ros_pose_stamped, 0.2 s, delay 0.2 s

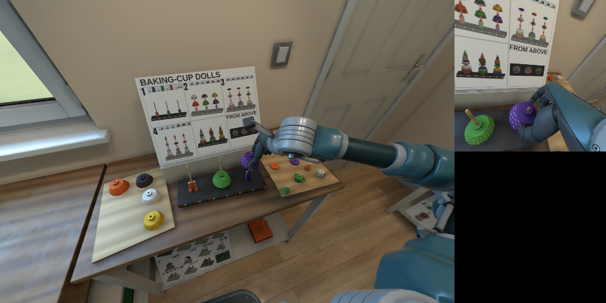R 475 -204 906, 16 31 -94, 89 -45 1, 33, tips 15 12 124, 15 77 125, 6 44 66, -10 41 59, -21 40 54. Base. Head -14 43. Camera 132 -25 1283, 71 -18 -68, -25 -97 0
pose: {position: {x: 0.4746, y: -0.2044, z: 0.9061}, orientation: {x: -0.839, y: -0.515, z: -0.152, w: 0.090}}
gripper: {position: 0.0331}
thumb: {thumb_x: 0.0147, thumb_y: 0.0122, thumb_z: 0.1242}
index: {index_x: 0.0154, index_y: 0.0770, index_z: 0.1252}
middle: {middle_x: 0.0064, middle_y: 0.0437, middle_z: 0.0662}
ring: {ring_x: -0.0096, ring_y: 0.0412, ring_z: 0.0590}
little: {little_x: -0.0214, little_y: 0.0402, little_z: 0.0539}
base: {forward: 0.0000, left: 0.0000, turn_left: 0.000}
head: {pan: -0.251, tilt: 0.752}

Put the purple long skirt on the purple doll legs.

pose: {position: {x: 0.4751, y: -0.2042, z: 0.8790}, orientation: {x: -0.839, y: -0.515, z: -0.151, w: 0.090}}
gripper: {position: 0.0183}
thumb: {thumb_x: 0.0159, thumb_y: 0.0175, thumb_z: 0.1240}
index: {index_x: 0.0160, index_y: 0.0708, index_z: 0.1246}
middle: {middle_x: 0.0064, middle_y: 0.0437, middle_z: 0.0661}
ring: {ring_x: -0.0096, ring_y: 0.0413, ring_z: 0.0586}
little: {little_x: -0.0211, little_y: 0.0402, little_z: 0.0540}
